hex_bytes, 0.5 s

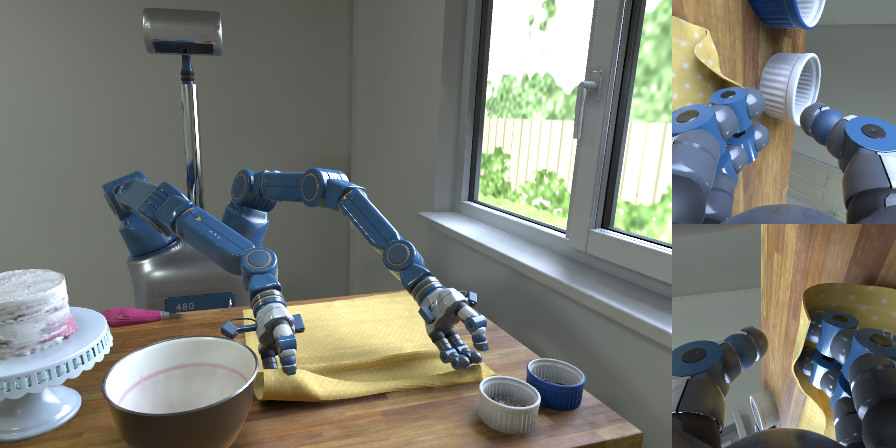R -77 405 686, 31 48 -82, -16 88 45, 22, tips 0 -23 116, 15 22 117, -15 22 117. L 239 401 757, 46 49 -74, 25 -87 -41, 22, tips 0 23 116, 15 -22 118, -15 -22 118. Camera 469, 0 23 97, 100 -1 0

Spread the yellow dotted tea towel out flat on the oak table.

80A7E28958B47EB7E7CF88008008008008008008008008007CD81189A7878677B9CE3800800800800800800800800800
